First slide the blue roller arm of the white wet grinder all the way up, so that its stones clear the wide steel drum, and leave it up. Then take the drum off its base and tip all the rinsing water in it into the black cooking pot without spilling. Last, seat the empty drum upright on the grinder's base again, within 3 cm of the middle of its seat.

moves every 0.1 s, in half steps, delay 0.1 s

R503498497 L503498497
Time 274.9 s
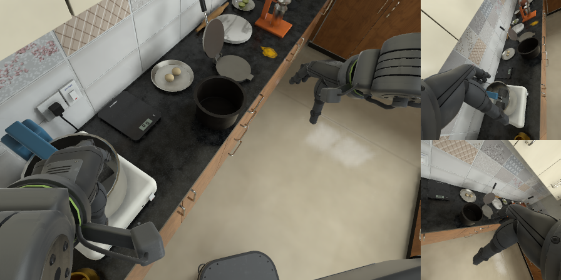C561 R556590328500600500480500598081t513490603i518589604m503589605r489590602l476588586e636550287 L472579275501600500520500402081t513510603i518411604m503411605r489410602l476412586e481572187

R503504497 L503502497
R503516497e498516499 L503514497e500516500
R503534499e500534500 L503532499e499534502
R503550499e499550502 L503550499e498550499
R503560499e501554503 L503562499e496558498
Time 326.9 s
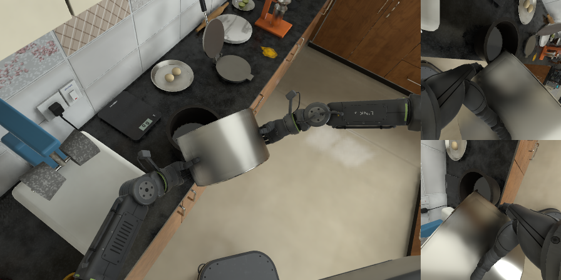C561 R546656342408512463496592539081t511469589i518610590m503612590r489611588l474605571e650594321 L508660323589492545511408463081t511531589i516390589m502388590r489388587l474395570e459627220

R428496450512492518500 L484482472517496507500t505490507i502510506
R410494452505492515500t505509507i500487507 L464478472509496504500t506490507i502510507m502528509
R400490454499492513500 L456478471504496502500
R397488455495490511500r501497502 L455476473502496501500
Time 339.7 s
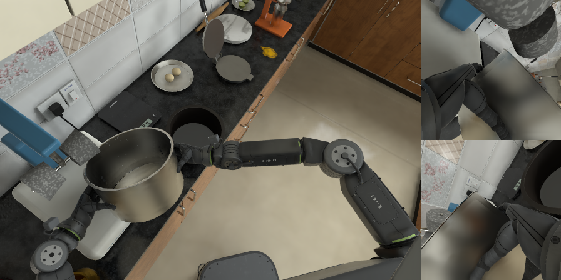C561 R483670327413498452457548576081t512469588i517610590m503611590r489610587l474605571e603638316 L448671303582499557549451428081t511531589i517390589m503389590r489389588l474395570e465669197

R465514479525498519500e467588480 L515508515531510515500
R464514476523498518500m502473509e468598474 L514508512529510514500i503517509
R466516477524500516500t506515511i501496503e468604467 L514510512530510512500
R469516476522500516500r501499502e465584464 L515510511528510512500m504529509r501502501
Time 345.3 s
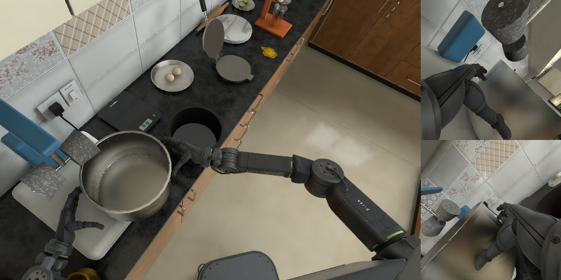C561 R484674330414511451450497587081t510484598i518610590m503595597r489611587l474605571e606664314 L437676292581503559558508419081t513529591i518395593m505410599r490389588l474395570e473686201

R541478526536502470500t502490493e531454524 L533404457509504545500m499482493e500478468
R540488528537502468500m500504498e528452520 L538400472507508546500m499487493e488470482
R540490528537502468500 L543404485503510545500e480466490
R540490528537502468500m500501499 L546414498502508546500m500498499e478466495
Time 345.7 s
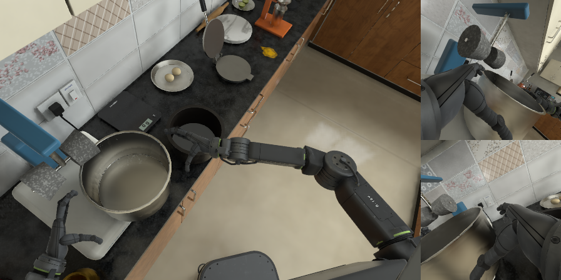C561 R491670335417536457450488586081t513469589i517610590m503610592r489611587l474605571e612658318 L441662284577520560555527421081t513531589i517390590m504392592r490389588l474395570e475683194

R540490528537502468500 L548430514500506548500m500499500
R540492528535502467500 L551448528498502547500
R540494528535502467500 L555466540496498546500
R540496528535502467500 L557480550496494546500
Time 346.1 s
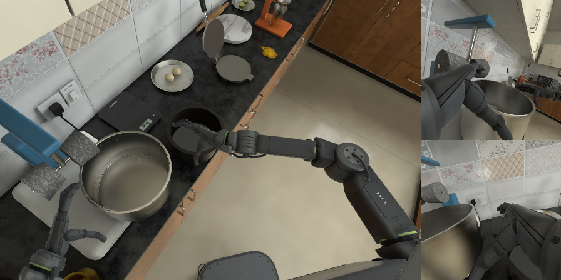C561 R497670340426559468448479583081t513469589i517610590m503611591r489611587l474605571e616649320 L449650286571540557543540419081t513531589i517390590m503390591r490389588l474395570e471678193

R540498523535502467500 L559488555496492546500
R540504519535502467500 L558492559496492546500
R540510512534502466500 L557492561494490545500
R539516505534504464500 L558492563494490545500e472446510
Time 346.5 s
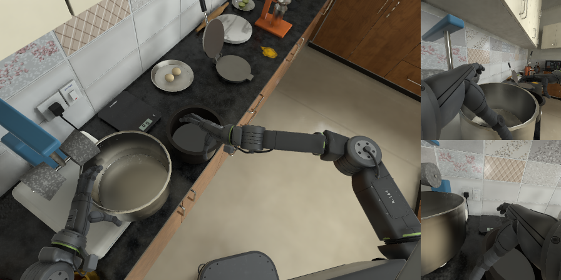C561 R504670345438576483444473578081t513469589i517610590m503611591r489611587l474605571e619640321 L457649295556559558534547419081t513531589i517390590m503390591r490389588l474395570e469673193

R539522501534504464500 L558492563494490545500e470440516
R539526499532504464500 L561492562496490546500e468436524
R539530499532502464500 L561494562496490546500
R540532497532502464500 L563494563496490546500
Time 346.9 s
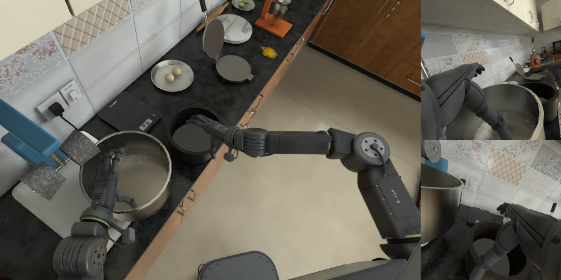C561 R510674347455589500440469574081t513469589i517610590m503611591r489611587l474605571e620635321 L466648306535574558526552419081t513531589i517390590m503390591r490389588l474395570e464664196

R538542496532502466500 L563494563496492546500
R533564499526504470500 L561494562496492546500
R524582499520502478500 L561496562495490548500
R513592499 L558498563495490548500
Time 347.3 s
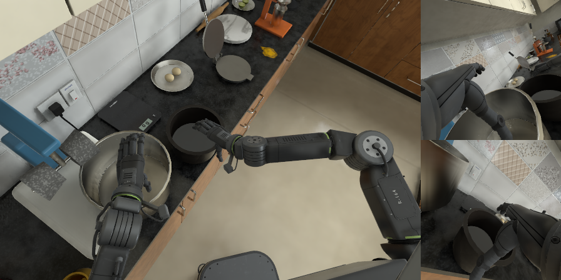C561 R517682347473595517435469569081t513469589i517610590m503611591r489611587l474605571e619632321 L475648317511582557516555418081t513531589i517390590m503390591r490389588l474395570e458653204

R507588499 L560498564495490548500
R504578500 L557498565496490546500
R503562497 L556498562496490546500
R503546497 L553498559495490543500e514410612
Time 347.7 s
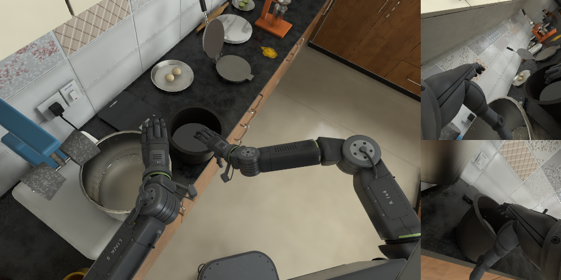C561 R519697348478595522434469568081t513469589i517610590m503611591r489611587l474605571e617640321 L484648328485583554506555417081t513531589i517390590m503390591r490389588l474395570e455637219

R502528494 L550508551496492540500e522426604
R502514496 L543530542498494532500e523444590
L530548528499496523500e520460567
L516554513499498513500e515476543
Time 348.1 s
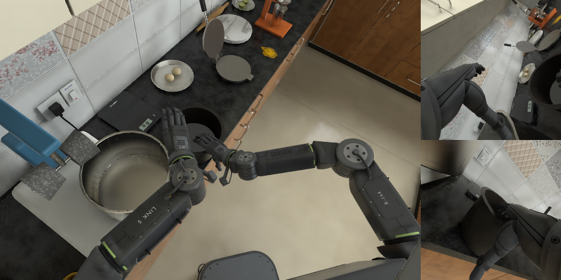C561 R519703347478595522433469568081t513469589i517610590m503611591r489611587l474605571e617644321 L491650337464579550498553415081t513531589i517390590m503390591r490389588l474395570e458624236

L507550503e509488525
L504540500
L504528500
hold
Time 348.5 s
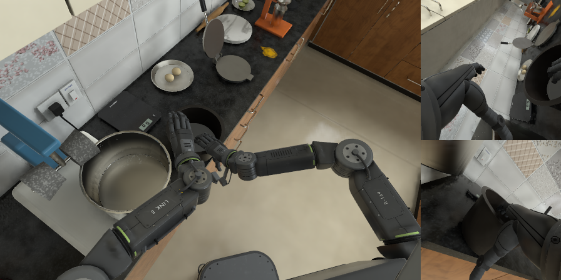C561 R519703347478595522433469568081t513469589i517610590m503611591r489611587l474605571e616645321 L492659339459577549496552415081t513531589i517390590m503390591r490389588l474395570e459621242

hold
hold
L502498496
hold
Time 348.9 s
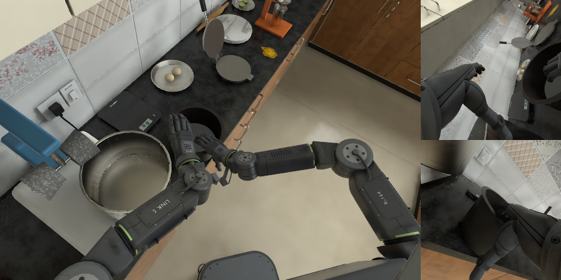C561 R519703347478595522434469568081t513469589i517610590m503611591r489611587l474605571e616645321 L493661339459577549495552415081t513531589i517390590m503390591r490389588l474395570e460621243

Rt500502502i500496503m500498502r500498502l501497503
Rt500505505i500494505m500495504r500495505l502495505 L500498494
Ri500494504m500495504r500496504l502495505 L498498490
Ri500494504m500495504r500496504l501495505 L488498486
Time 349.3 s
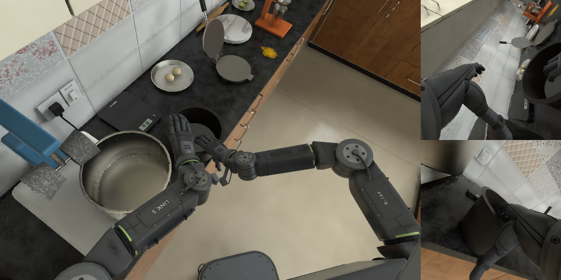C561 R519703347478595522434469568081t513470590i517607592m503609592r489609589l476601575e616645321 L492661339459577549495552415081t513531589i517390590m503390591r490389588l474395570e459621242

Ri500494504m500495504r500495504l500495504 L482498486
Rt500501501i500496503m500495504r500495504l500495504 L470498488
Rt500502502i500496503m500495504r500495504 L465498490
Rt500504503i500496503m500495504r500495504l500495504 L459498489
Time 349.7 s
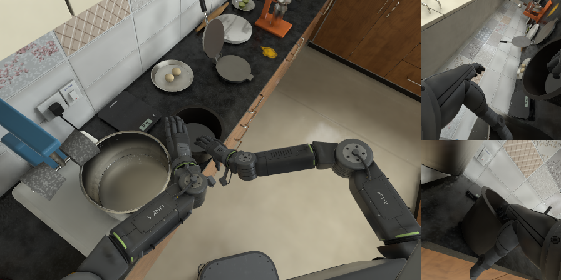C561 R519703347478595522434469568081t513474594i517600597m503603598r489603594l477594581e616645321 L489661337459577549495552415081t513531589i517390590m503390591r490389588l474395570e458623238

Rt500504503i500496503m500494503r500494504 L456500490t498500500
Rt500505503i500495503m500494503r500493504l500495503 L452502491t493500500
Rt500505503i500495503m500494503r500493503l500495503 L449502492t491500500
R499500497t500505503i500494504m500495503r500494503 L449500492t489500501
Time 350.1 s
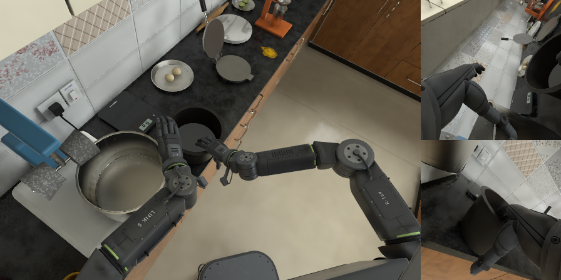C561 R519703347478595522434469568081t513479598i517595601m504595602r489595600l477588586e616645321 L482660336459577549496552415081t520532588i517390590m503390591r490389588l474395570e456628231

Rt500504502m500495503r500494502l500499501 L451500493t488500501
Rt500505502i500494502m500495501 L456500492t488499501
Rt500507503i500495502m500495501r500496500l500499500 L460500492t488499500
R501498498m500495500r500495500l500497502 L468500493
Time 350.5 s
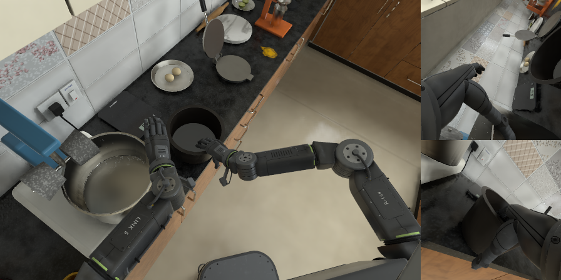C561 R519703347478595522434469568081t513484601i517589604m504590605r490589602l477586587e616645321 L475660335459577549497552415081t516532589i517390590m503390591r490389588l474395570e455631227

Rt500504502i500497501m500495500r500495500l500499500 L474498494t490499499
Rt500503501i500495500m500495500r500495500l500502499 L483498495
Rt500503501m500495500r500495500l500502499 Lt490498499
Rt500504501i501496500m500495500r500495500 Lt488498499
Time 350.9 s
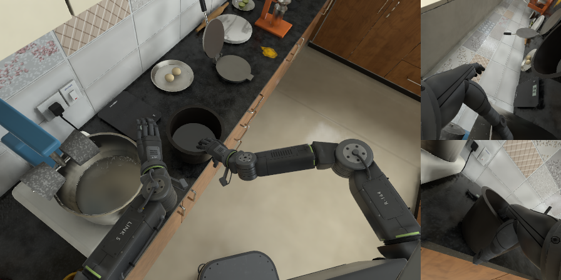C561 R519703347478595522434469568081t513490603i517584606m504583605r490583602l477584587e616645321 L471661334459577549497552415081t513532589i517390590m503390591r490389588l474395570e455634224

Rt500508501i501495500m500495500r500495500 Lt489498499
Ri500494500m500495500r500495500
Rt500506500i500495500m500495500r500495500
Rt500505500i500495500m500495500r500495500 Lt492499500
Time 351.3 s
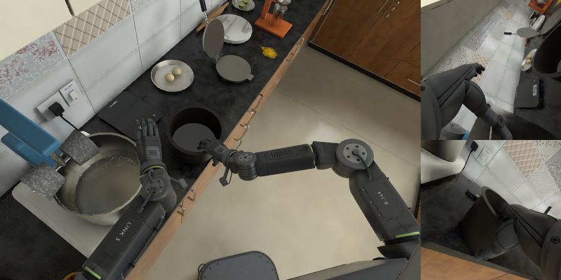C561 R519703347478595522434469568067t513498605i518578605m504577605r490577602l477586587e616645321 L471661334459577549497553415081t512531588i517390590m503390591r490389588l474395570e455634224

Rt500505500i500495500m500495500r500495500
Rt500505500i500495500m500495500r500495500 Lt494499500
Rt500505500i500495500m500495500r500495500l500503498 Lt494499500
Rt500505500i500495500m500495500r500495500
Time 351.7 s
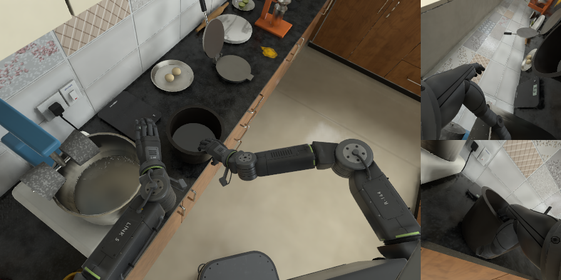C561 R519703347478595522434469568055t513503605i518572605m504571605r490571602l477586587e616645321 L470661334459577549497553415081t511531588i517390590m503390591r490389588l474395570e455634224

Rt500505500i500495500m500495500r500495500 Lt495500501
Rt500505500i500495500m500495500r500495500l499502499
Rt500504500i500495500m500495500r500495500
Rt500504500i500495500m500495500r500495500l500501499
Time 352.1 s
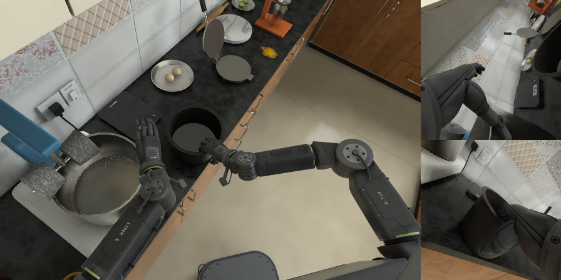C561 R519703347478595522434469568044t513509605i518566605m504565605r490565602l477589585e616645321 L470661334459577549496552415081t512531589i517390590m503390591r490389588l474395570e455634224

Rt500504500i500495500m500495500r500495500 Lt494499499
Rt500504500i500495500m500495500r500495500
Rt500504500i500495500m500495500r500495500
Rt500504500i500495500m500495500r500495500l500501500
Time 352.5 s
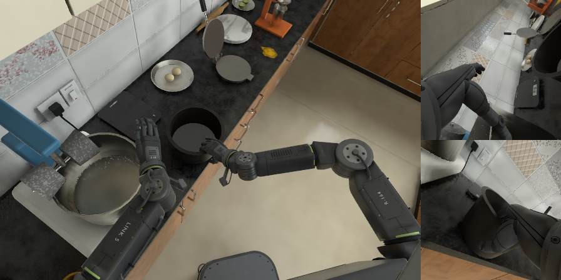C561 R519703347478595522434469568032t513514605i518559605m504558605r490558602l477590584e616645321 L470661334459577549496552415081t512531589i517390590m503390591r490389588l474395570e455634224

Rt500504500i500495500m500495500r500495500
Rt500504500i500501500m500495500r500495500 Lt495499500
Rt500504500i500501500m500495500r500495500
Rt500504500m500495500r500495500
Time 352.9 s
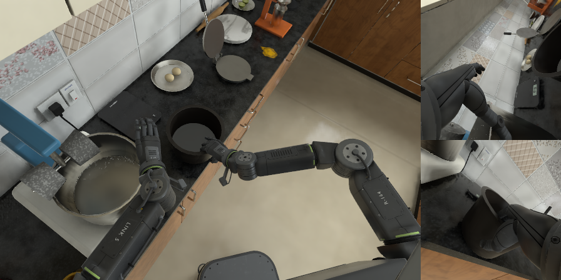C561 R519703347478595522434469568024t513518605i518556606m504553605r490552602l477591584e616645321 L470661334459577549496552415081t512531588i517390590m503390591r490389588l474395570e455634224

Rt500504500m500499500r500495500
Rt500504500r500495500
Rt500504500r500495500 Lt496500501
Rt500504500r500500499
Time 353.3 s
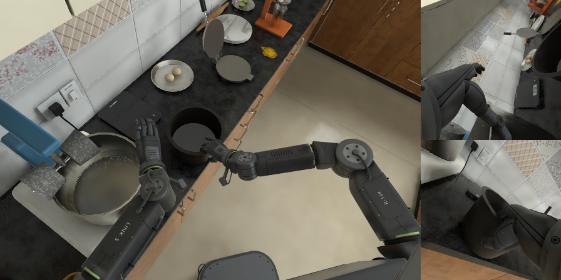C561 R519703347478595522434469568019t513523605i518558606m504551606r490547603l477591584e616645321 L470661334459577549496552415081t512531588i517390590m503390591r490389588l474395570e455634224

Rt500504500r500500499
Rt500504500 Lt495499500
Rt500504500
Rt500504500
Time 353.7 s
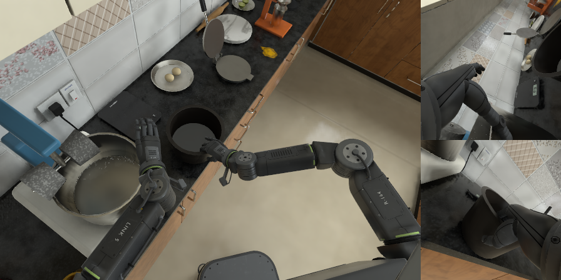C561 R519703347478595522433469568015t513527605i518558606m504552606r489547602l477591584e616645321 L470661334459577549496552415081t512532589i517390590m503390591r490389588l474395570e455634224

Rt500504500
Rt500504500
Rt499504500
Rt499504500
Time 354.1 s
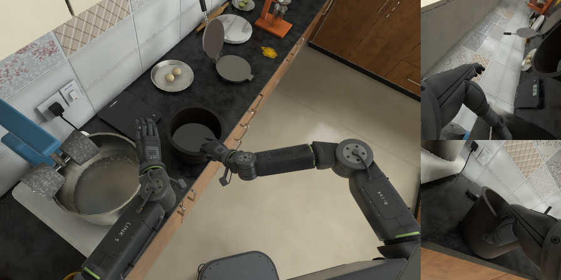C561 R519703347478595522434469568010t513532605i518558606m504552606r489547602l477591584e616645321 L470661334459577549496552415081t512531589i517390590m503390591r490389588l474395570e455634224

Rt500504500i500498500r500501500l500499501 Lt496499500
Rt501512495i500492498m500495498r500500499l500497502
Rt504526485i499483495m500491496r500498499l500497502
Rt506535472i499476490m500487493r501495498l500497502 L497498497t496499500
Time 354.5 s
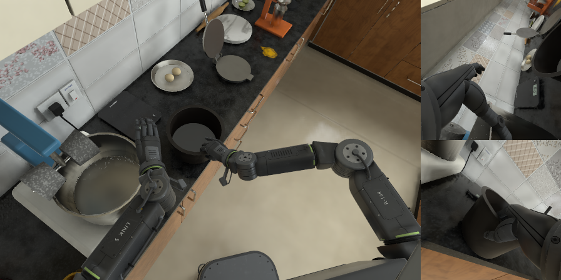C561 R519703347478595522434469568003t513538604i518556605m504551606r489548602l477590585e616645321 L470661334459577549496552415081t512531589i517390590m503390591r490389588l474395570e455634224

Rt506531475i499477490m500487494r501495498 L493498497
Rt503525482i500480491m501488494l500498501 L483498495
Rt503525481i499479490l500498501 L472498495
Rt502529477i497477489m501488494 L461500495t494499501
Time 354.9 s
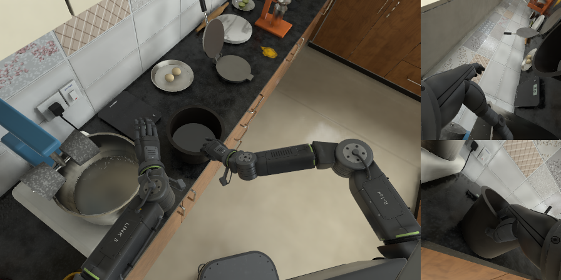C561 R519704348478595521434469568000t516543601i521554605m503549605r490546601l477586587e616645321 L469660334459577549496552415081t516531588i517390590m503390591r490389588l474395570e455635222

Rl500501499 L451502493
Rm500490495 L447502491t490499501
Rm502489494l500502499 L447500493
Rl500503499 L453500493
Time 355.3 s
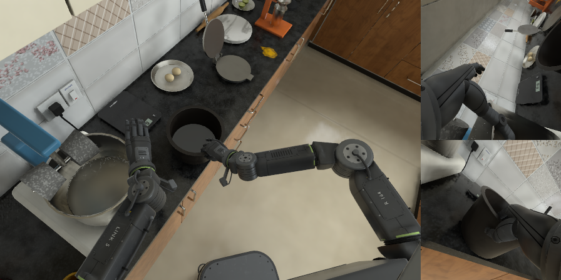C561 R519704347478595522433469568000t516543601i515552604m502548605r490545601l477586587e616645321 L463660333459577549497552415081t516531588i517390590m503390591r490389588l474395570e455638220

Rt500528478 L459498494t490499500
Ri502479491l500499500 L468498493
Rr500497499l500497502 L474498494
L483500495t491499500
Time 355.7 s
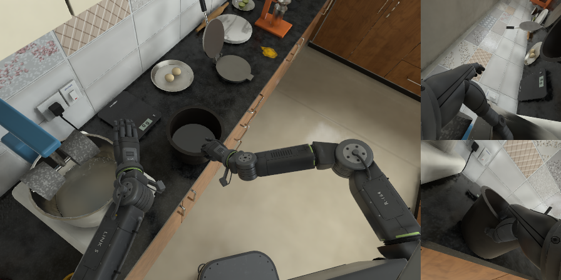C561 R519704347478595522433469568000t517543601i515552604m505548605r490545601l477588586e616645321 L456661332459577549497552415081t513531589i517390590m503390591r490389588l474395570e455641217

Rt499528478l500497502
hold
L498498499
Rt498528478i501479490r501496499 L498498499t492498500
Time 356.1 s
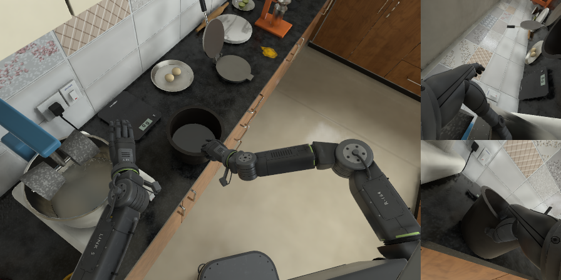C561 R519703347478595522433469568000t517543601i515552604m505548605r490545601l477583588e616645321 L454661332459577549497552415081t512531589i517390590m503390591r490389588l474395570e455642216

hold
hold
Rt496528479i498480491r500500499l500499501 Lt493498501
hold
